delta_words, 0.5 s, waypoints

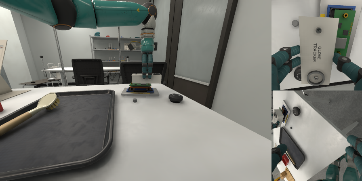R 369 -37 128, -47 77 44, 56 64 -52, 109, tips 0 -64 145, 12 63 146, -12 62 147. L 50 63 459, 1 100 -1, 6 1 100, 53, tips 0 36 145, 12 -35 147, -12 -35 146. Base. Head 22 17. Camera 923, 0 29 96, 100 0 0

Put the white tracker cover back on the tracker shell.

R left 1 near 1 tipaway 0 open 1t500501501i500500500m500499500 L left 22 down 10 away 54 tipaway 0 close 14t500489498i500510498m500509498 B500500500 E501500
